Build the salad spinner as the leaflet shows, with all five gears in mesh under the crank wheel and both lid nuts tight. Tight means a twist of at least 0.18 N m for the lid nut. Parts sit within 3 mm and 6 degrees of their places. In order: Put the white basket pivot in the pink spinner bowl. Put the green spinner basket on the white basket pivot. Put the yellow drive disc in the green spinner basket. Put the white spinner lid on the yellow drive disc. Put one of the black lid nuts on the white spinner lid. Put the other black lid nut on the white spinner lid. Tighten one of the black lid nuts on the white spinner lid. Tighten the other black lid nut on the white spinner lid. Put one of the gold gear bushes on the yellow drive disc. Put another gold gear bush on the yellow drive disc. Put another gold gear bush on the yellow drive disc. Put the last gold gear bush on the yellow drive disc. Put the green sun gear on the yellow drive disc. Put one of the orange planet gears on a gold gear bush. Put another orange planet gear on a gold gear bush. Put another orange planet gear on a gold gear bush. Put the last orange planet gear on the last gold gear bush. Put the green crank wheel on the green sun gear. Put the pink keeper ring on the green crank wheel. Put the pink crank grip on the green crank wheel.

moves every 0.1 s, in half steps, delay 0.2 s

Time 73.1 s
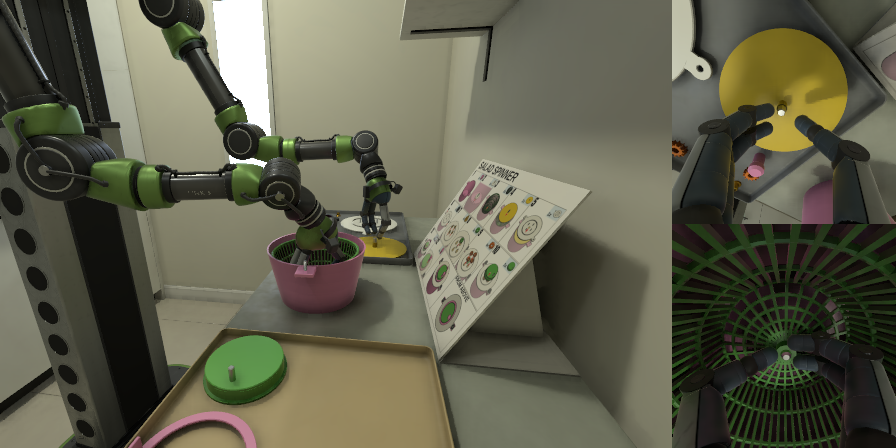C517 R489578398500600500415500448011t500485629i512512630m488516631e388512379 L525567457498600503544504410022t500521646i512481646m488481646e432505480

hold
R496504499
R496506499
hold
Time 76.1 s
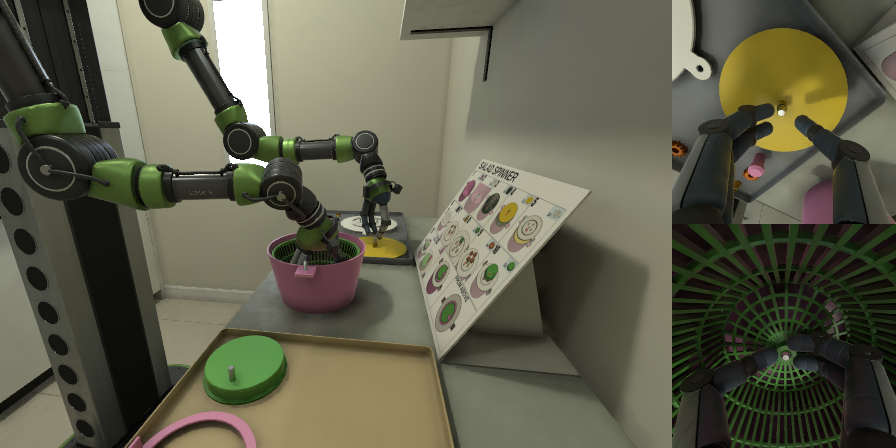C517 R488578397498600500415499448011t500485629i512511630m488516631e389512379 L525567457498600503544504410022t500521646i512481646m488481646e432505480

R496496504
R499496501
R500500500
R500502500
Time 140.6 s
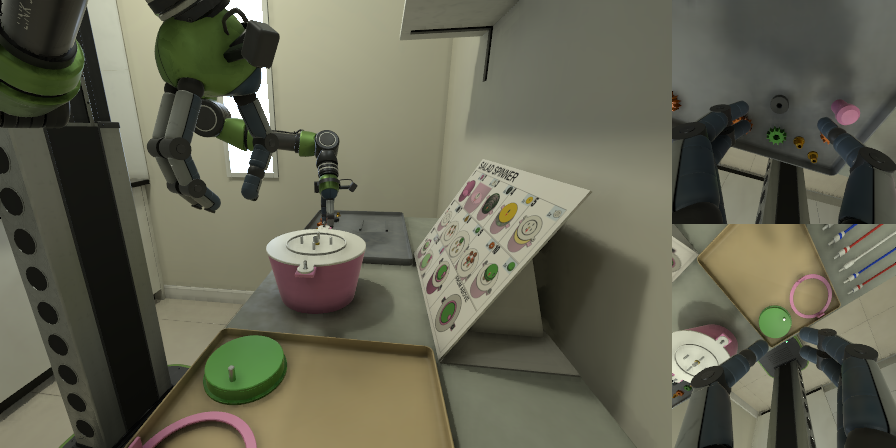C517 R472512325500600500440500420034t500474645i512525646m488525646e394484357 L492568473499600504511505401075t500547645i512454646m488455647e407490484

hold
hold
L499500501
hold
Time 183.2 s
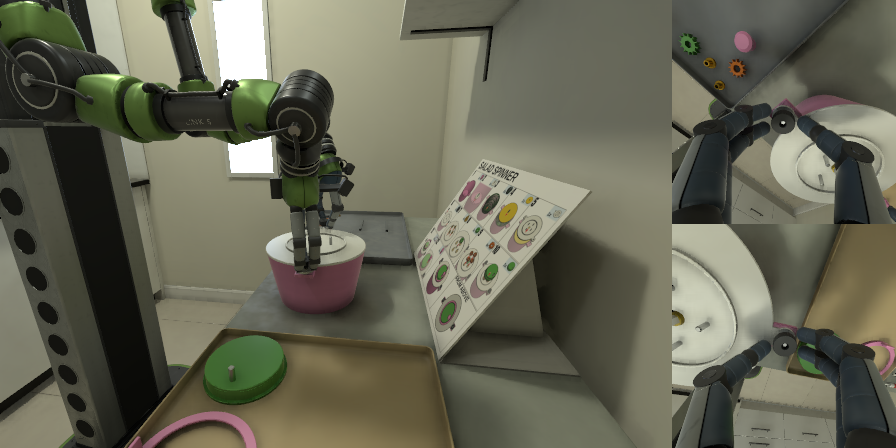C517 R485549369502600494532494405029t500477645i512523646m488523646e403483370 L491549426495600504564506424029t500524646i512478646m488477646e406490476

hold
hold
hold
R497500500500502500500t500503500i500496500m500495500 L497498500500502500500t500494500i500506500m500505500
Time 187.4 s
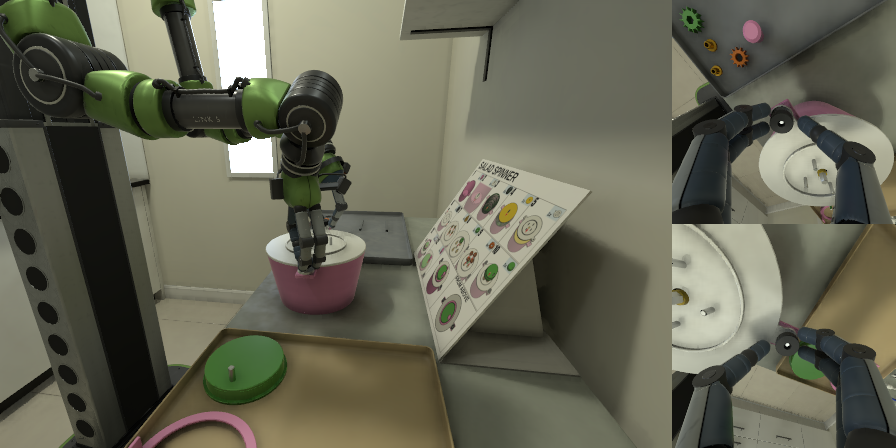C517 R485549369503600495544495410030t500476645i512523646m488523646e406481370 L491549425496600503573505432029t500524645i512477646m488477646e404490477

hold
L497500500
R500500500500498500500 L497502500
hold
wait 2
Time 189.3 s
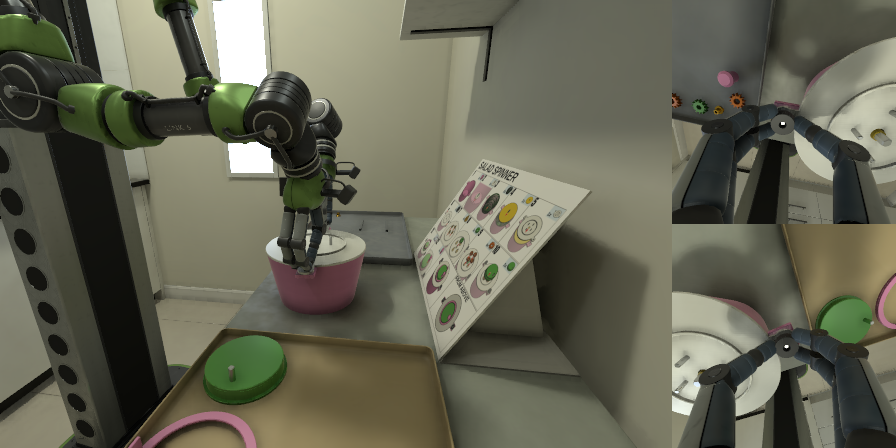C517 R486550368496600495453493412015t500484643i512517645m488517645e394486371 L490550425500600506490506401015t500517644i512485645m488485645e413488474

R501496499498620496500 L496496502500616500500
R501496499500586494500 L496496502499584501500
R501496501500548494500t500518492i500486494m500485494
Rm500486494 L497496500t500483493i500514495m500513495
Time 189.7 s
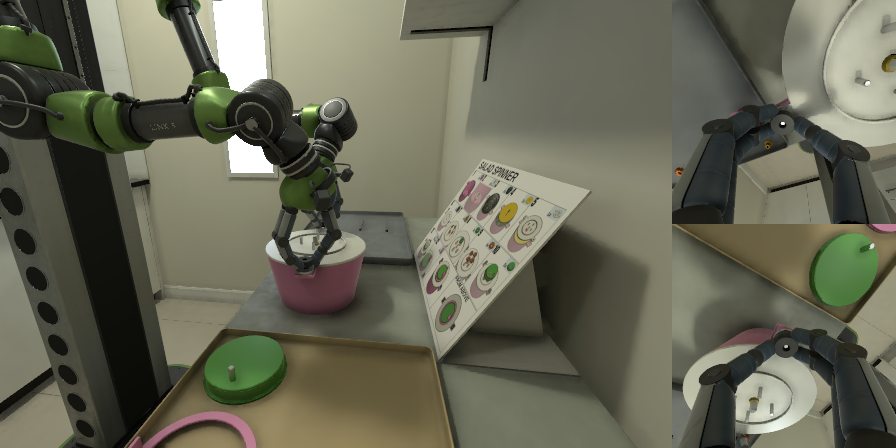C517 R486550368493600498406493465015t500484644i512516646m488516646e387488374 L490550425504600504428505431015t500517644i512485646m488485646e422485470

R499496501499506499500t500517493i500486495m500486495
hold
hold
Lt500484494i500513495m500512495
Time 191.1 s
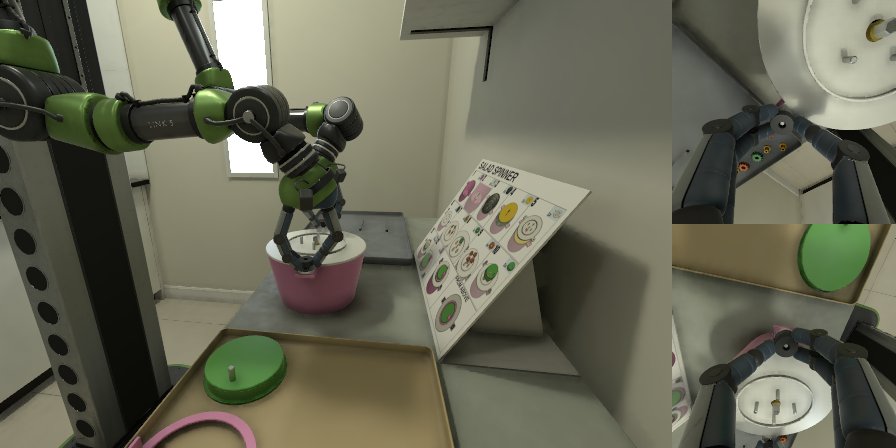C517 R486549368495600499401495486016t500484644i512517646m488516646e385489375 L490550425504600502416504446015t500517644i512485646m488484646e424484469

R497496503500494500500t500501500i500499500m500499500 L497496500500496500500t500501500i500501500m500501500
R496496504500470500500t500498500i500501500m500501500 L497496500500472500500t500502500i500499500m500499500
R496496504500434500500t500497500i500503500m500503500 L497496500501434499500t500503500i500498500m500498500
R495496506501400501500t500497500i500503500m500504500 L497496500501402499500t500503500i500497500m500497500
R496498504501382501500 L497498500500384500500
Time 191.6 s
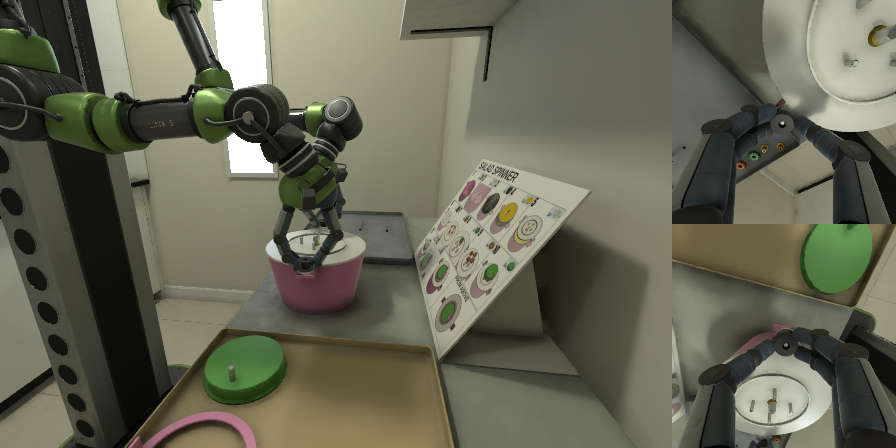C517 R486549368495600498403495477020t500481644i512519647m488517646e385489375 L490550425503600503421505439019t500519644i512483647m488482647e424484469

R497498503500374500500m500502500 L500498500499378501500t500501500
R499498501501372499500t500498500i500502500m500502500 L501500501497376500500m500499499
R499498501503370500500t500497501m500502500 L501498501499374499500i500497500m500498500
R497498500503370500500i500502500 L500498500499374499500t500502501
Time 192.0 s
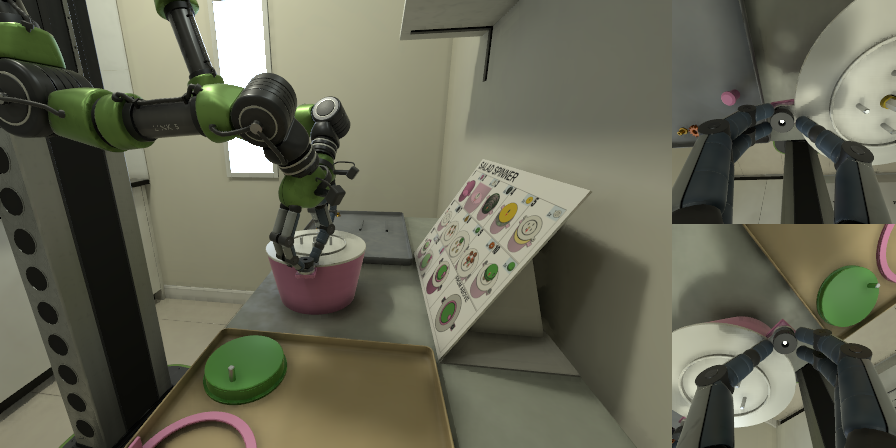C517 R485549369496600494438493422025t500479644i512521647m488521646e390488373 L490549425501600506474506404024t500522645i512481647m488480646e416487473

R496498502501370501500 L500498500499376499500i500497500m500498501
R496498502501372501500 L499498501499376499500m500498500
R496496502501394501500t500499500 L500498500499398499500
R496496502501432501500 L499498499500436497500t500501500i500499500m500499500
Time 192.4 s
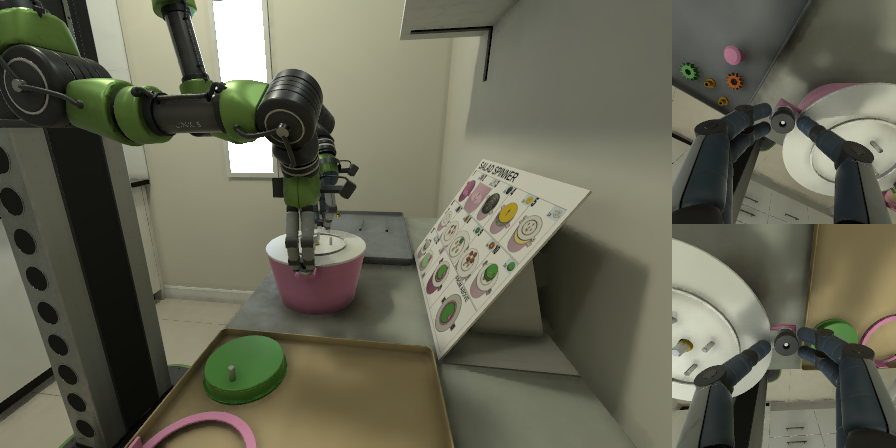C517 R485549369501600494507494400029t500477645i512523647m488523646e400484370 L491549426496600505544506410028t500523645i512478647m488478647e408489476

L499498499500470497500
hold
hold
hold
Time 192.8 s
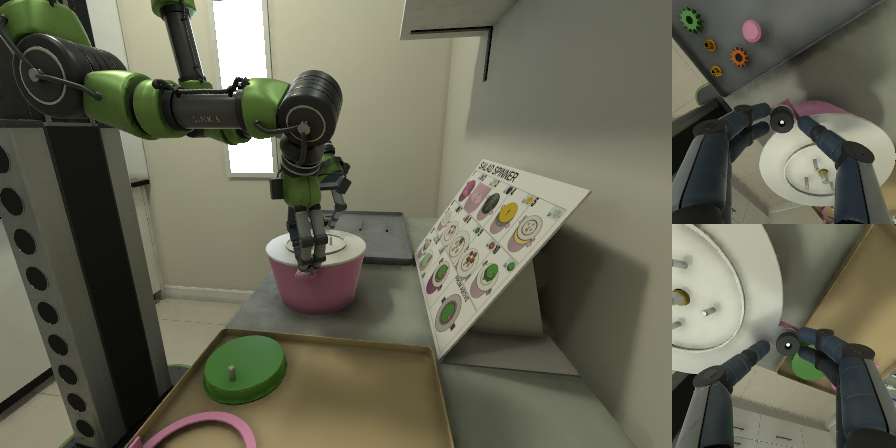C517 R485549369503600495544494410030t500476645i512523647m488523646e406481370 L491549425496600503573505432030t500524645i512477647m488477647e404490477

R497500500499502501500t500504500i500496500m500496500 L499498501500502500500t500496500i500504500m500504500
R500500500499506501500t500505500i500495500 L499498501500504500500t500495500i500505500m500505500
R500498500500510500500i500495500m500496500 L499498501500510500500i500505500m500505500
R499498501500520500500t500504500i500495500m500495500 L497500500500518500500t500498500i500502500m500502500
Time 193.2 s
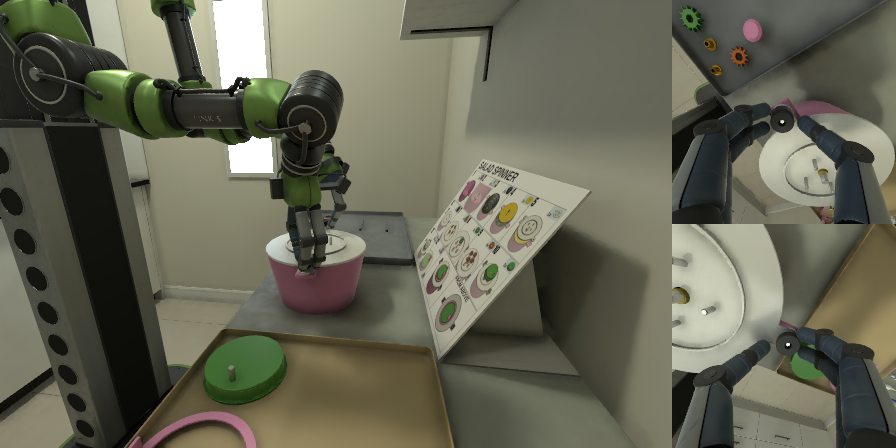C517 R485549369502600495544494410027t500477645i512522647m488521646e407481370 L491549425496600503573505432027t500523645i512478647m488478647e404490477

R499498501500550500500t500504499i500496499m500496499 L497500500500550500500t500494498i500505499m500505499
R501500501500582500500t500512495i500490496m500490496 L497498500500582500500t500486494i500511496m500511496
R501498501500608497500t500513494i500489496m500489496 L496498499500606500500t500487495
R501498501500622497500i500491496 L497498497499618499500t500489496i500508497m500508497
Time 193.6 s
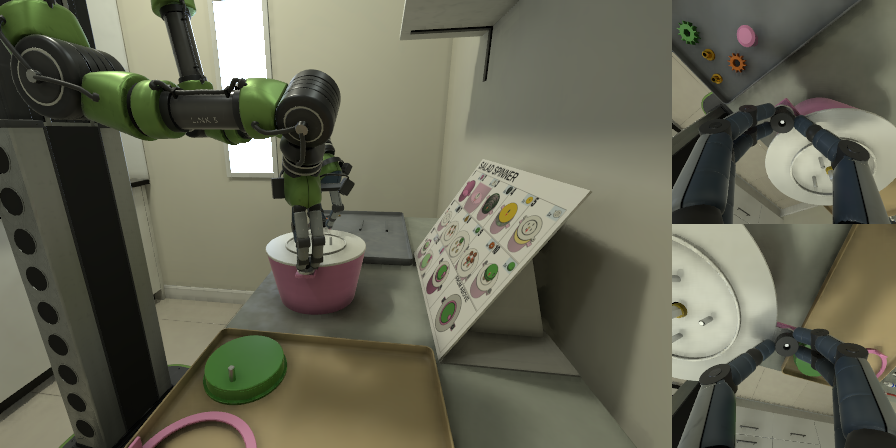C517 R485549369501600494528494404019t500482645i512518647m488519647e405482370 L491549425496600504561506421019t500518645i512482646m488482646e404490477

R501496501500626497500t500513494i500490496m500488496 L497496497497622500500t500488495i500509497m500508497
R503496500501628499500t500515493i500489495m500487495 L496496499497624500500t500486495i500510497m500510497
R501496499503628497500i500488495m500486494 L496496499497624500500t500485494i500511496
R503496497501630496500t500517493i500486495m500483494 L496496499499624501500t500484494i500512496m500511496
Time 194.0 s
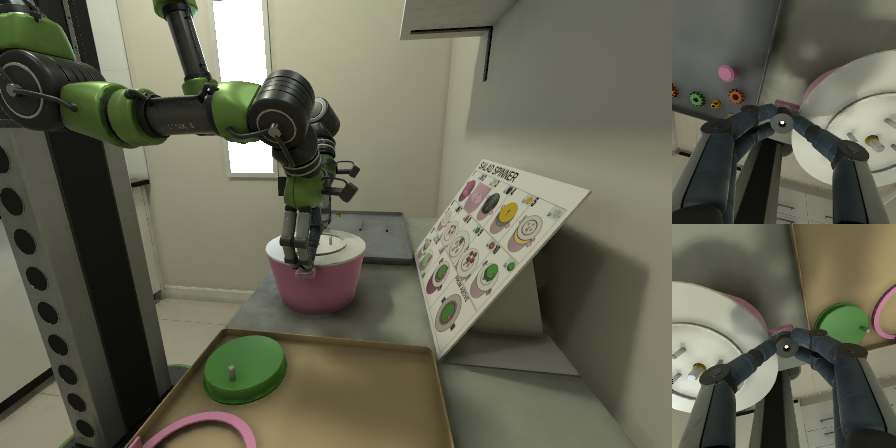C517 R486549369497600494462493408016t500484644i512516646m488518646e397485371 L490550425500600506499506400016t500517644i512484646m488484646e410489475

R500496497500630497500t500518492i500485495 L497496500499624501500i500513495m500513495
R501496499498622496500t500519491m500482493 L496496502499616501500
R503496500500586494500t500519492 L496496502499584501500t500485494
R503496500500548494500t500518492m500483493 Li500512496m500512496
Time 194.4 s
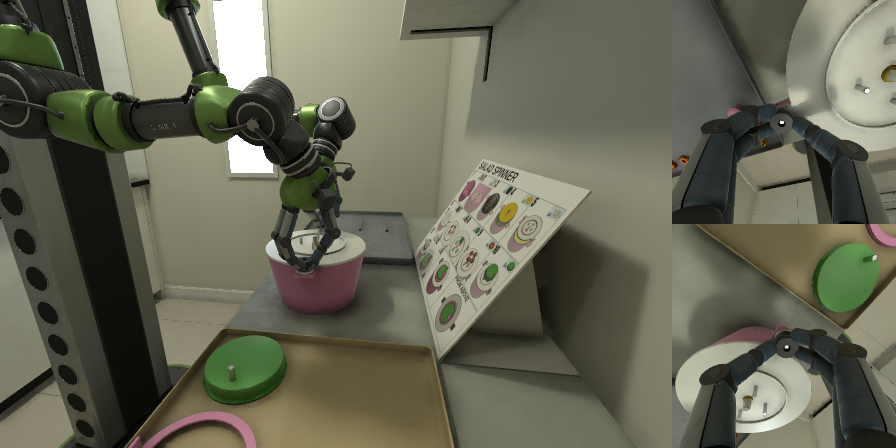C517 R486549368493600497410493458015t500484643i512515646m488518646e389488373 L490550425504600504434505425015t500516644i512484646m488484646e419486471

R501496501t500517493i500486495m500484494 Lt500486495
hold
Rt500515493i500488495m500485494 Lt500487495i500511496m500511496
Rt500515494 L499498499
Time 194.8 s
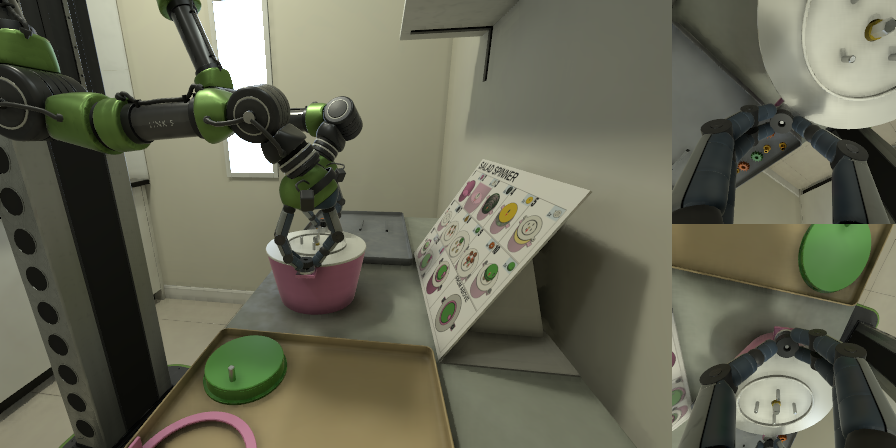C517 R487549368495600499401495486015t500484644i512516646m488518646e386489375 L490550425504600503416505446016t500516644i512484646m488483646e424484469

Rt500514494 Lt500488495i500510496m500510496
R497496503500498500500t500507497i500494498m500493498 L499498499500498500500t500494498i500505498m500505498
R496496504500494500500t500501500i500500501m500500501 L497498500500494500500t500500501i500501500m500501500
R495496506500470500500t500499500i500501500m500502500 L499498501500472500500t500502500i500499500m500499500
R495498506500432500500t500498500i500502500m500503500 L500498500500436500500t500503500i500497500m500498500
R495498506500400500500t500497499i500503499m500504499 L500498500500404500500t500503500i500496500m500497500
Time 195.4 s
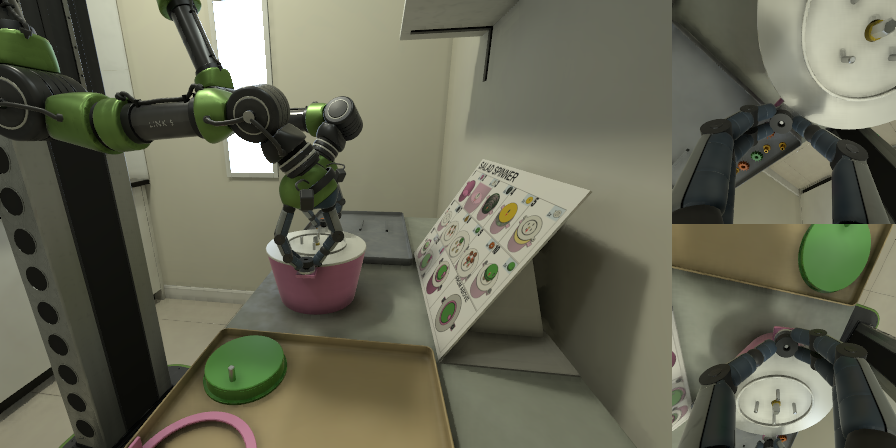C517 R487549368495600499401495485017t500483644i512516646m488518646e386489375 L490550425504600503417505445017t500517645i512483646m488482646e424484469

R496498504500380500500m500503500 L500498500500384500500t500503500i500496500m500497500
R496498504501374501500m500501500 L499498501500376500500
R497498503501372501500t500499500i500502500 L500498500499374499500t500502500i500498500m500498500
R499498501503370500500t500499501i500502500m500501500 L500498500499374499500t500502500
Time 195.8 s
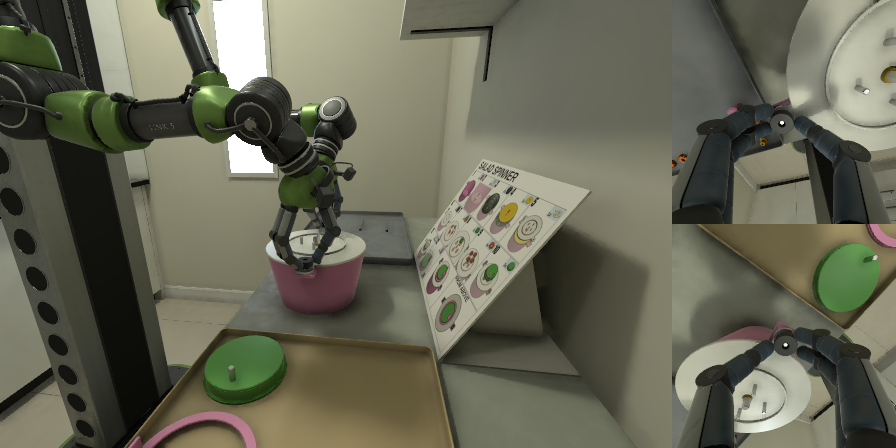C517 R486549368495600496419494442023t500480644i512520646m488522646e388488373 L490549425502600505449505414024t500520645i512479646m488479647e419486472

R499498501503370500500t500498501m500501500 L500498500499376499500t500502500i500499500m500499500
R497498500501370501500t500497501i500502500 L499498501499376499500i500499500
R496496502501372501500t500498501 L499498501499376499500
R496496502501394501500t500498501 L500498500499398499500t500501500
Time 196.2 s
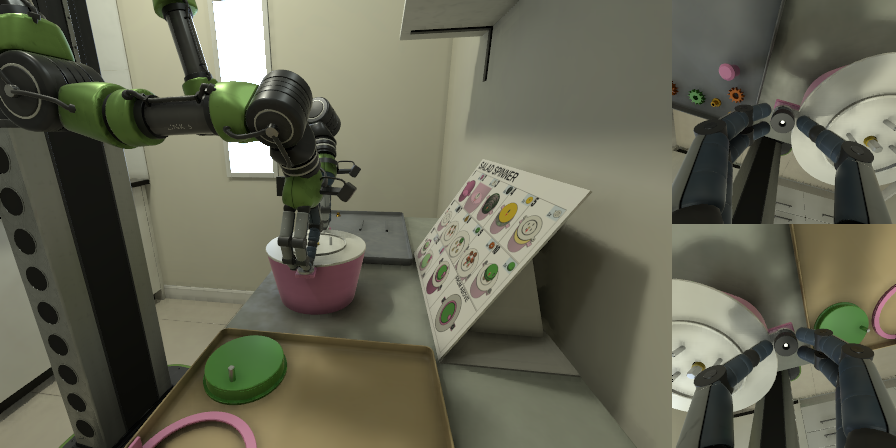C517 R486549369499600494480494402026t500479644i512522646m488522646e397485371 L491549425498600506519506402028t500523645i512478647m488477647e410489475

R496496502501434501500 L501498499499436499500
L500498500500470497500
hold
hold
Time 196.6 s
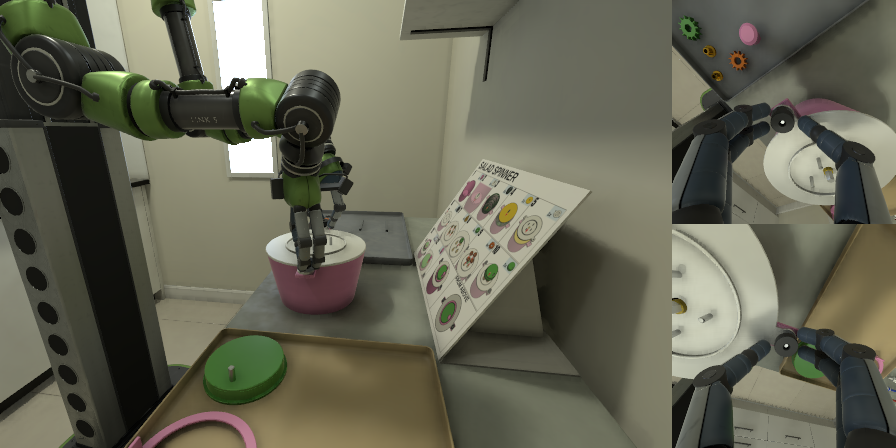C517 R485549369503600495540494409030t500476645i512523646m488523646e406481370 L491549425495600503570506429030t500524645i512477647m488477647e405490477

hold
hold
hold
R499500501 L497500500
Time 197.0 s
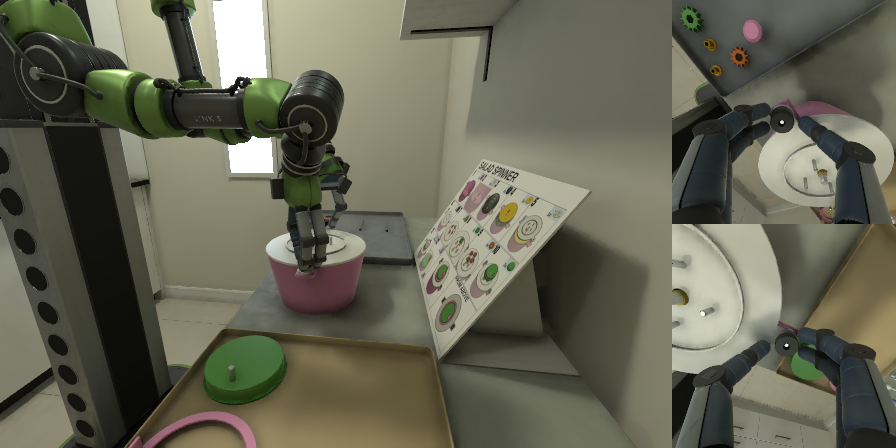C517 R485549369502600495544494410030t500476645i512523646m488523646e407481370 L491549425496600503574505433030t500524645i512477647m488477647e404490477

R500502500 L497502500
hold
R497500500500498500500 L497500503
R497498500
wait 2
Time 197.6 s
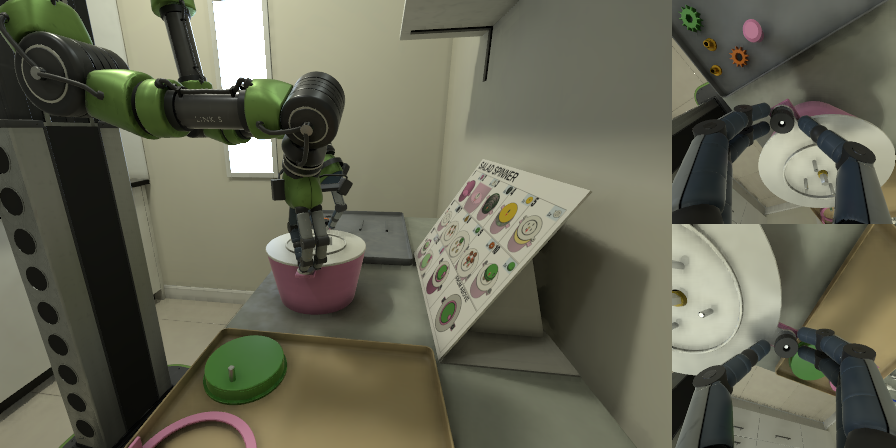C517 R485549369502600495544494410030t500476645i512523646m488523646e407481370 L491550425496600503574505432030t500524645i512477647m488477647e404490477

R499498501500502500500t500504500i500497500m500497500 L497498500500502500500t500497500i500504500m500504500
R499498501500506500500i500496500m500496500 L499498499500504500500t500496500i500505500m500505500
R499498501500510500500t500505500 L499498499500508500500t500496500m500505500
R497498500500520500500t500504500i500496500m500496500 L500500500500518500500t500496500i500505500m500504500
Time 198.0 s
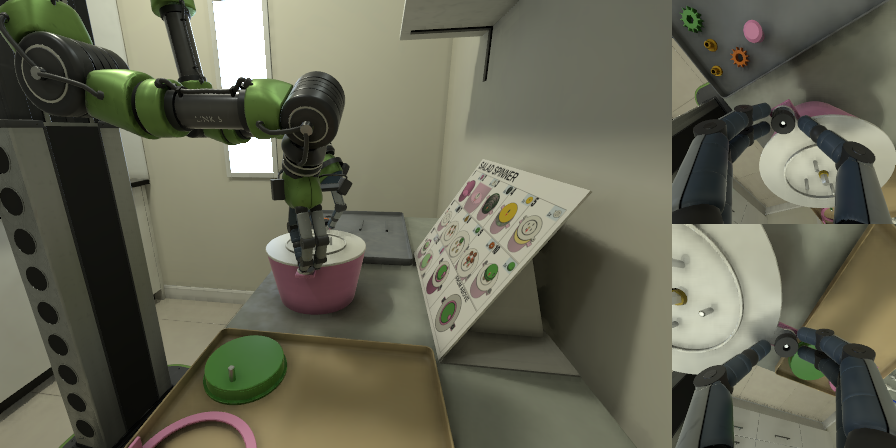C517 R485549369502600495544495410027t500478645i512522646m488522646e407481370 L491550426496600503573505432027t500523645i512478647m488479647e404490477

R499500499500550500500i500496500m500501500 L497500500500550500500t500499500i500501500m500501500
R500500500499582499500t500504498i500497499m500496499 L497500500500582500500t500494498i500505498m500505498
R501500499499608499500t500511495i500493497m500491497 L496498499500606500500t500489496i500508497m500509497
R501498499501620499500t500517492i500490496m500487495 L496498499497618500500t500490496i500507497m500508497
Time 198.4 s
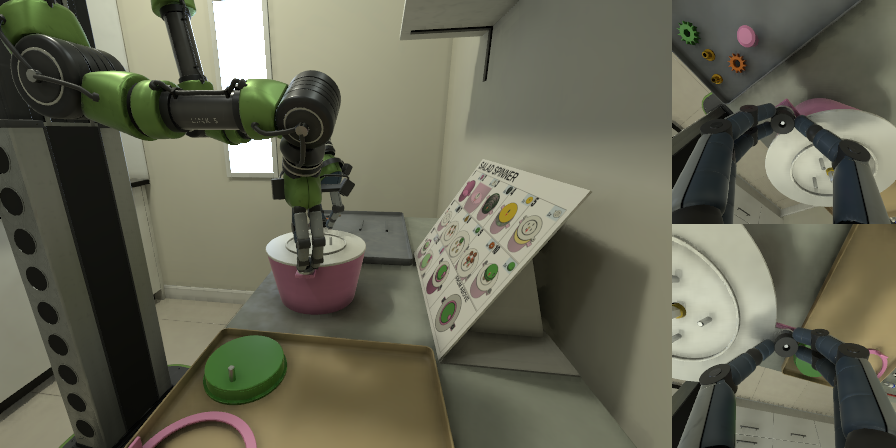C517 R485549369501600495528494404020t500481645i512518646m488520646e406481370 L491550426496600505561506421020t500520645i512483647m488482647e405490477

R500498497501626499500t500517492i500489496m500487495 L496498499497622500500t500489496i500507498m500508498
R500496497500628497500t500520491i500487495m500485494 L497496500497624500500t500487495i500508497m500509497
R498496496500628497500m500485494 L497496500497624500500t500485494i500510496m500510496
R498496496500628497500t500521491i500487495m500484494 L496496502497624500500t500484493i500511496m500511495
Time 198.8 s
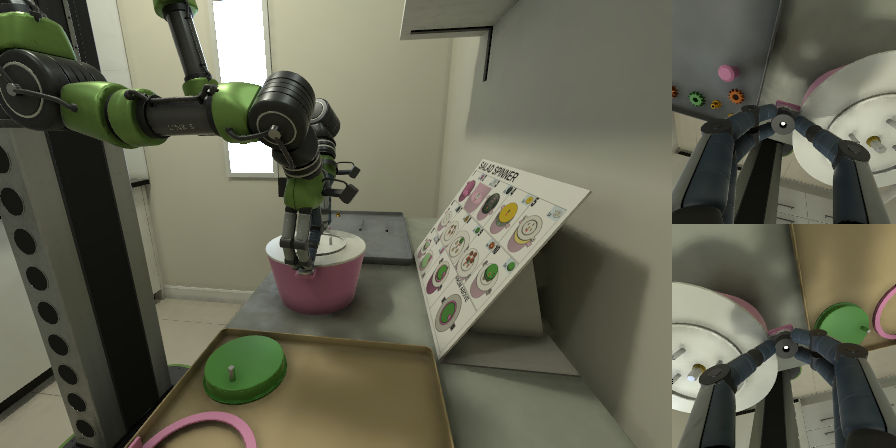C517 R486550368497600494461494408016t500484644i512515645m488517645e397485371 L491550425500600506499506400016t500518644i512485646m488485646e410489475

R497496497500628497500t500520491 L496496502499624501500t500482492i500512495m500513495
R499496499498622496500 L494498503500616500500
R500496500498586496500 L494496503501584501500i500512495
R500496500498548496500 L496496502
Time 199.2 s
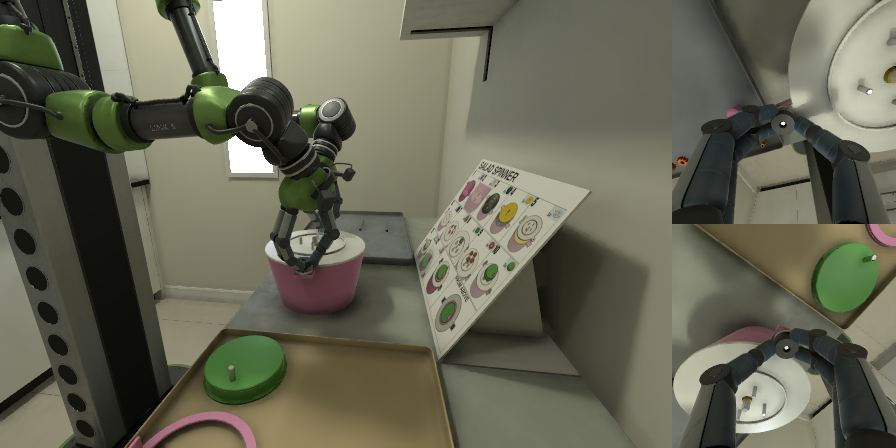C517 R486550368493600498410493457015t500484644i512515645m488517646e388488373 L490550425504600504434505425015t500518644i512485645m488485645e419486472

R500496500
L497496500500506500500
Rt500518492
hold
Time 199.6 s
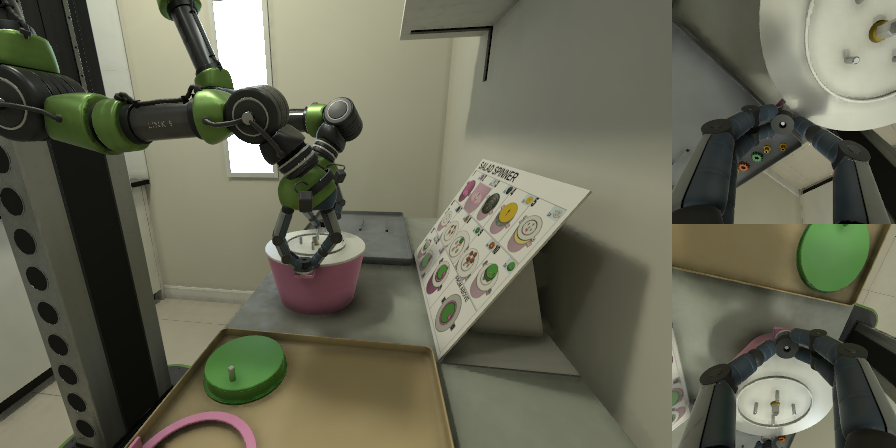C517 R486550368494600499401494486015t500484644i512515645m488517646e385489375 L490550425504600503416505446015t500518644i512485645m488485646e424484469

hold
hold
hold
R497494500 L499494501
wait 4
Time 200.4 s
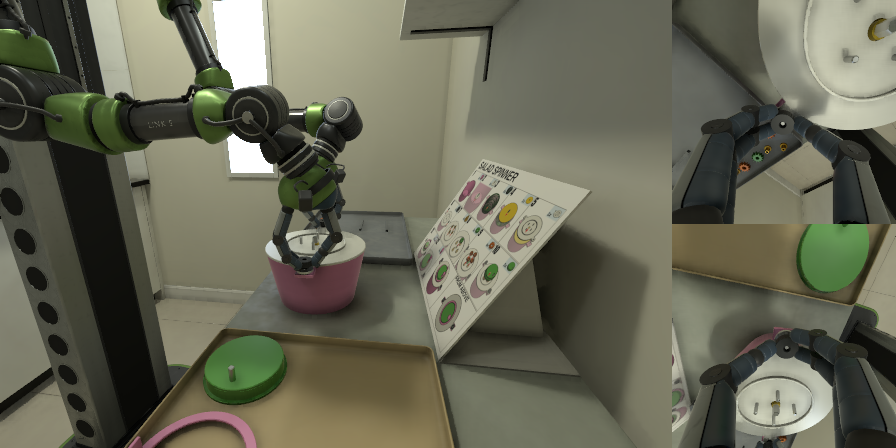C517 R486549368494600499401494486015t500484644i512515645m488517646e385489375 L490550425504600503416505446015t500518644i512485645m488485646e424484469

Rt500515494i500490497m500486495
Rt500510497i500494498m500490497 Lt500485494i500511496m500512495
R497496503500496500500t500505499i500497499m500495499 L497496500500496500500t500493497i500505498m500506498
R496496507500492500500t500500499i500500499m500500499 L497496500500492500500t500501500i500499500m500499500
R496496507500464500500t500499500i500501500m500502500 L497496500500464500500t500502500i500498500m500498500
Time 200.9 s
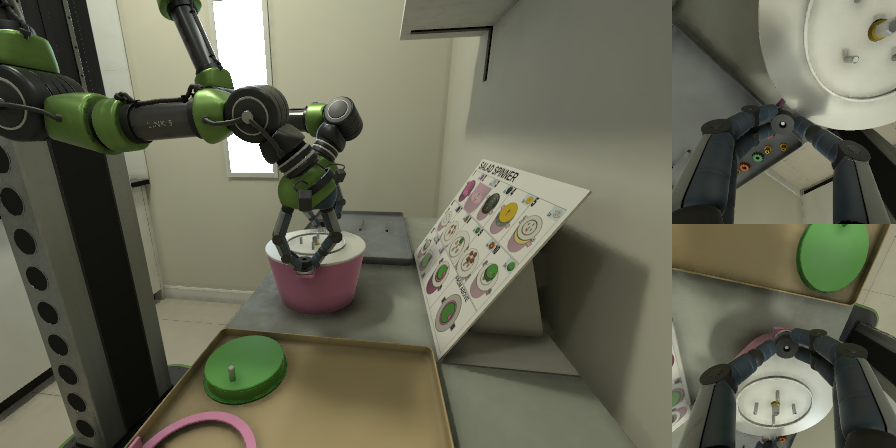C517 R486549368494600499401494486016t500484644i512516645m488518646e385489375 L490550425504600503416505446015t500518644i512485645m488485646e424484469

R495496509500426500500t500498499i500502499m500503499 L497496500500428500500t500503500i500497500m500497500
R495496506500394500500t500498500i500502500m500503500 L499496499500398500500t500503500i500497500
R496498504500378500500m500502500 L499498499499382501500
R497498503501374499500t500499500i500501500 L500500500499378501500t500499500m500499500
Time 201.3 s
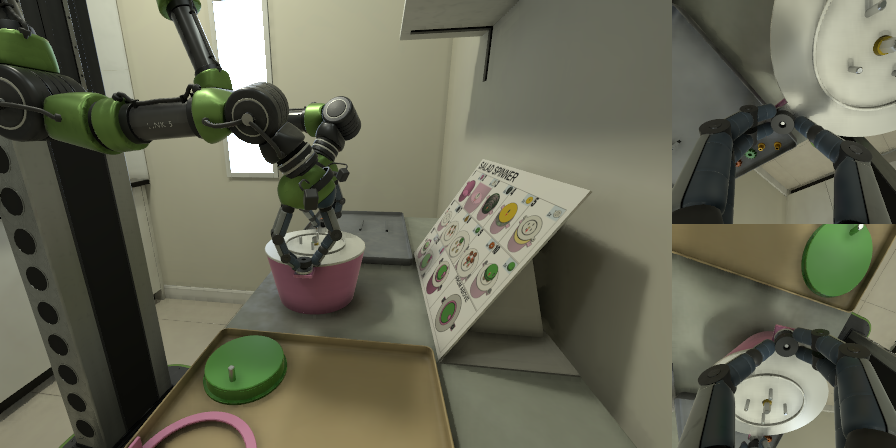C517 R486549368494600497405494468021t500482644i512518646m488520646e386489374 L490550425504600504427505432021t500520644i512483646m488482646e422485470

R499498501503372500500 L500500500499376499500t500499500
R499498501503370500500 L501498501499376499500
R497498500501370501500 L500498500499374499500t500501500i500498500m500498500
R496498502501370501500t500498500i500502500 L499498501499374499500t500502501i500497501m500497500
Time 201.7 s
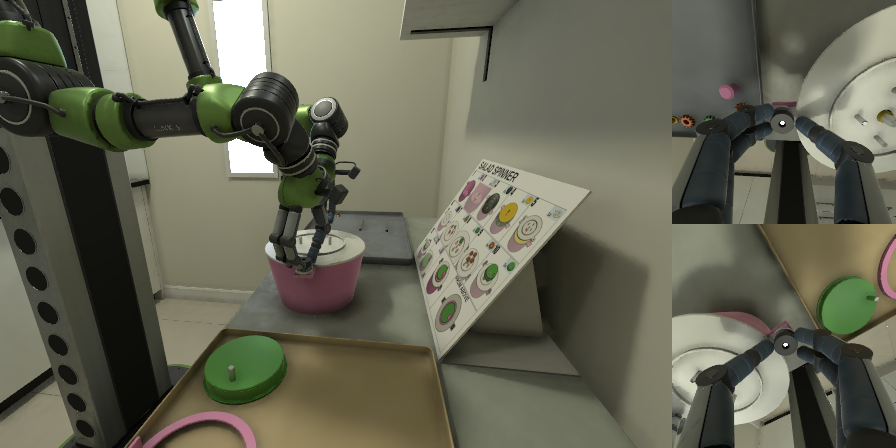C517 R485549369497600494448493415024t500480644i512520645m488521646e392487372 L491550425500600506486506401023t500521644i512480646m488480646e414488474

R496496502501372501500t500497501i500502501m500501501 L499498501499376499500t500503501
R496496502501402501500t500497501i500503501 L500498500500404497500
R496496502501442501500m500501501 L500496497500444497500i500499500
Rm500501500 L499498499i500499500
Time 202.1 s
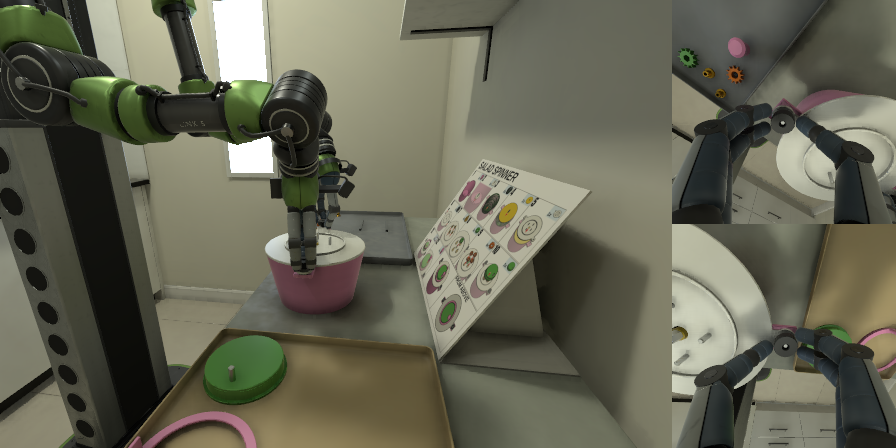C517 R485549369502600494520493402026t500478644i512521646m488522646e402483370 L491550426496600505555506417027t500522645i512478646m488478646e406490476

Rt500499500
hold
hold
hold
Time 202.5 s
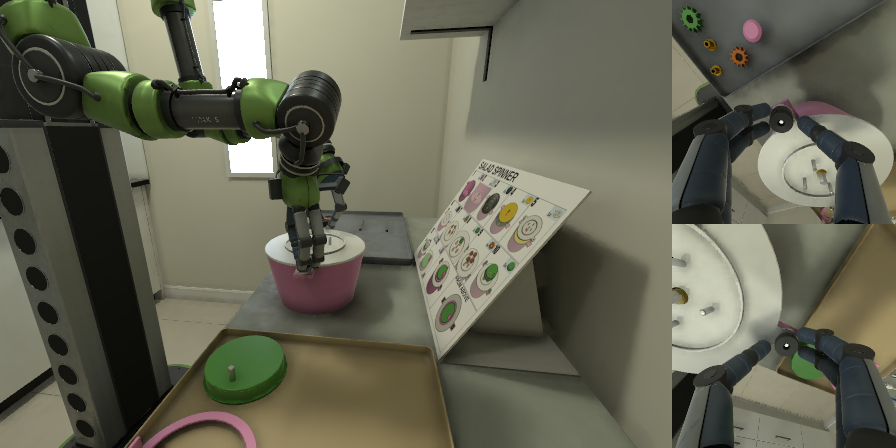C517 R485549369503600495544494410029t500477645i512523646m488523647e406481370 L491549425496600503574505432029t500524645i512477647m488477646e404490477

hold
R500500500 L499500501
hold
L499500501
R497500500
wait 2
R499500501500502500500t500504500i500496500m500495500 Lt500496500i500505500m500504500
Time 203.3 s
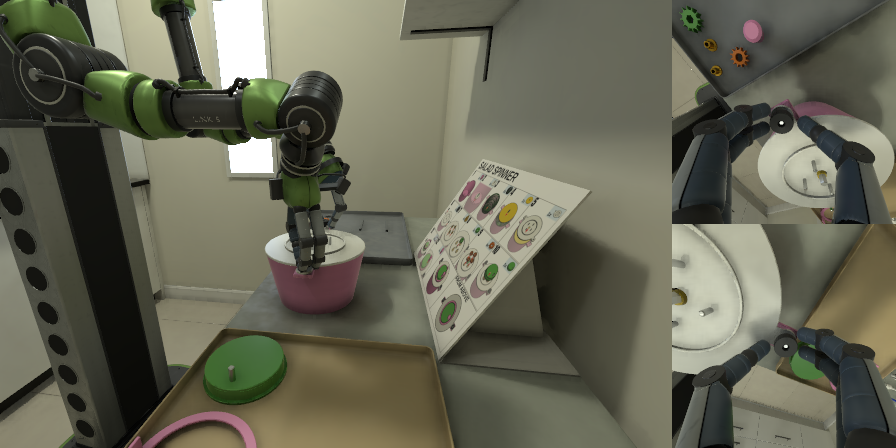C517 R485549369503600495544494410030t500476645i512523646m488523646e406481370 L491550426496600504573505432029t500524645i512477647m488477646e404490477

R499498501500504500500 L497500500500504500500
R499498501500508500500i500496500 L497500500500508500500i500505500m500504500
R499498501500518500500t500504500i500496500m500496500 L497498500500520500500t500496500i500504500m500504500
R500498500500550500500t500502499i500499499m500498499 L497498500500550500500i500502499m500502499
R500498500500582500500t500509497i500494498m500492497 L497498500500582500500t500490496i500508497m500507497
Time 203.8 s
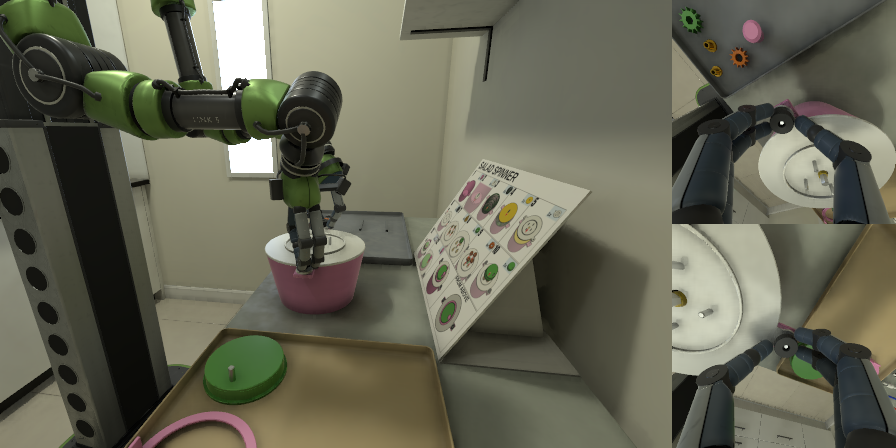C517 R485549369502600495542494410023t500480645i512519646m488519647e406481370 L491550426496600504572506431022t500520645i512481647m488480646e404490477

R501498499500608500500t500515494i500489496m500487495 L496498499499606499500t500482492i500514494m500513495
R500498500501620499500 L496498499497618500500t500480491i500515494m500514495
R500498497500626497500t500516493i500489496m500488496 L496498499497622500500i500515494m500514495
R500498497500628497500t500518492i500489496m500487495 L497496500497624500500t500481491m500514495
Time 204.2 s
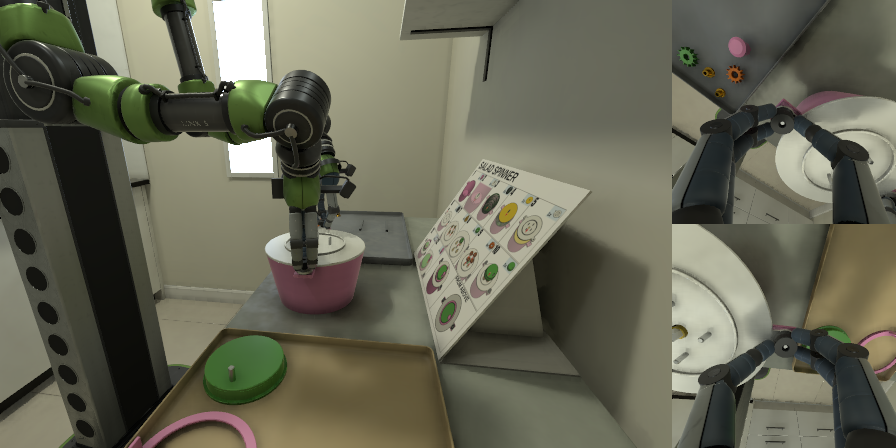C517 R485549369500600494505494400017t500482644i512516645m488517646e401483370 L491550426497600506541506409016t500517644i512484646m488483645e407490476

R500498497500628497500t500519491i500488495m500485494 L497496500497624500500
R500498497500628497500 L496496502499624501500
R497498497500628497500 L496496502499624501500
R499496499498620496500 L496496502500618500500
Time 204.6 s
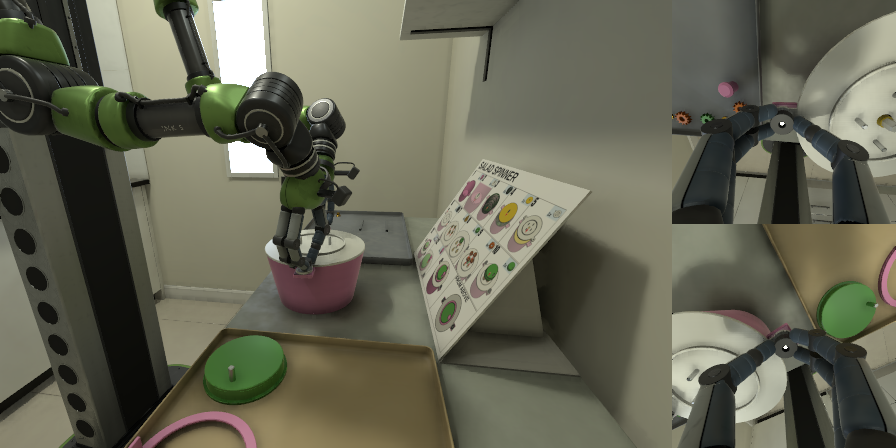C517 R485550368496600495438493422015t500483644i512515645m488516646e392487372 L490550425502600505473505404015t500517644i512485645m488484645e415488474

R499496499498586496500i500488495 L496496502499584501500
R500496500498548496500 L496496502500546503500
Rt500513495i500491497m500489496 L496496502
Rt500512495i500492497
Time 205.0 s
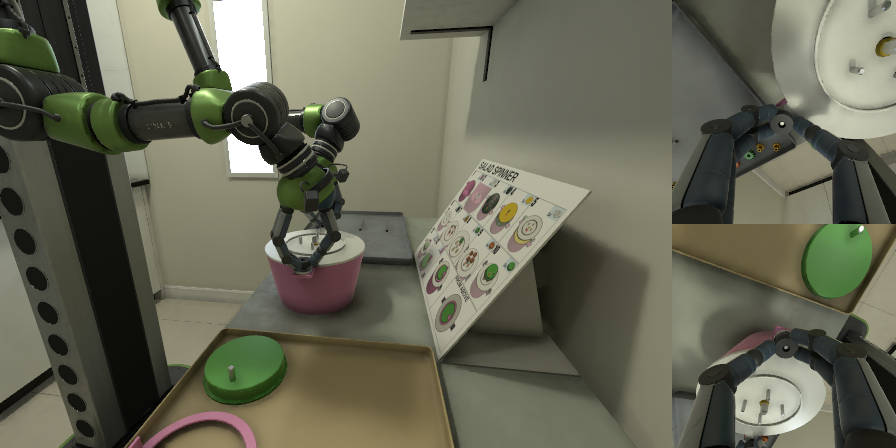C517 R485550368494600499403494477015t500484643i512515645m488517646e385489374 L490550425505600502420505440015t500517644i512484645m488484645e423485470

hold
hold
hold
hold
